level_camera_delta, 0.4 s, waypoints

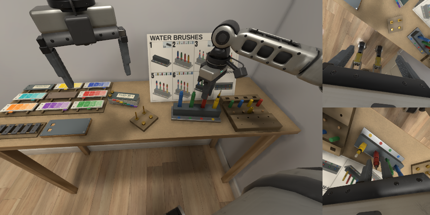R 175 324 398, 0 100 0, -71 0 -71, 22. L -134 154 256, 0 100 0, 91 0 41, 110. Camera 447, 0 71 71, 100 0 0

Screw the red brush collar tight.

R500500500500500500478 L500500500
